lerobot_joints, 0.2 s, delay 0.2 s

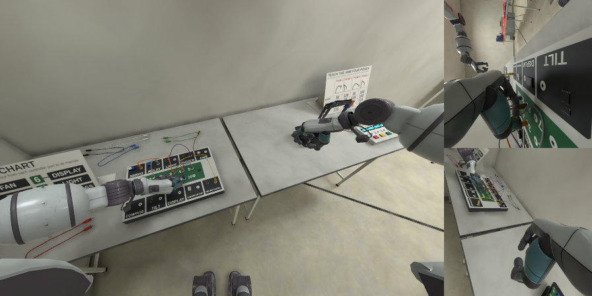R joints 79 81 -80 112 100 -46 -32, 563 -371 230, 0 0 -100, 57 82 0, 9, tips 24 37 133, 26 79 136, 9 54 93. L joints 39 76 -73 119 9 7 -22, 491 239 67, 78 -21 -59, 21 98 -7, 0, tips 20 -44 133, 28 -68 135, 9 -55 83. Torso joints 546. Base. Head 0 51. Camera 133 0 740, 63 0 -78, 0 -100 0
{"right_j1.pos": 78.9, "right_j2.pos": 80.6, "right_j3.pos": -80.4, "right_j4.pos": 112.4, "right_j5.pos": 100.0, "right_j6.pos": -45.9, "right_j7.pos": -31.8, "right_grip.pos": 8, "right_thumb_x.pos": 23.6, "right_thumb_y.pos": 37.2, "right_thumb_z.pos": 133.3, "right_index_x.pos": 25.9, "right_index_y.pos": 79.3, "right_index_z.pos": 135.7, "right_middle_x.pos": 8.9, "right_middle_y.pos": 53.9, "right_middle_z.pos": 93.1, "left_j1.pos": 39.0, "left_j2.pos": 75.8, "left_j3.pos": -73.3, "left_j4.pos": 118.8, "left_j5.pos": 8.8, "left_j6.pos": 6.7, "left_j7.pos": -22.2, "left_grip.pos": 0, "left_thumb_x.pos": 19.9, "left_thumb_y.pos": -43.7, "left_thumb_z.pos": 132.5, "left_index_x.pos": 27.6, "left_index_y.pos": -67.7, "left_index_z.pos": 134.5, "left_middle_x.pos": 8.9, "left_middle_y.pos": -55.0, "left_middle_z.pos": 82.9, "t1.pos": 546.3, "forward.pos": 0.0, "left.pos": 0.0, "turn_left.pos": 0.0, "pan.pos": 0.0, "tilt.pos": 50.9}

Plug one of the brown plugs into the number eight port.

{"right_j1.pos": 78.9, "right_j2.pos": 80.7, "right_j3.pos": -80.4, "right_j4.pos": 112.4, "right_j5.pos": 100.0, "right_j6.pos": -45.9, "right_j7.pos": -31.8, "right_grip.pos": 8, "right_thumb_x.pos": 23.7, "right_thumb_y.pos": 37.1, "right_thumb_z.pos": 133.2, "right_index_x.pos": 25.5, "right_index_y.pos": 79.3, "right_index_z.pos": 135.6, "right_middle_x.pos": 8.9, "right_middle_y.pos": 53.9, "right_middle_z.pos": 92.3, "left_j1.pos": 38.7, "left_j2.pos": 75.6, "left_j3.pos": -73.1, "left_j4.pos": 118.6, "left_j5.pos": 8.9, "left_j6.pos": 6.9, "left_j7.pos": -22.3, "left_grip.pos": 7, "left_thumb_x.pos": 25.6, "left_thumb_y.pos": -38.2, "left_thumb_z.pos": 132.9, "left_index_x.pos": 26.8, "left_index_y.pos": -77.1, "left_index_z.pos": 135.0, "left_middle_x.pos": 8.9, "left_middle_y.pos": -54.0, "left_middle_z.pos": 92.8, "t1.pos": 546.2, "forward.pos": -0.1, "left.pos": 0.1, "turn_left.pos": 0.0, "pan.pos": -0.1, "tilt.pos": 50.7}
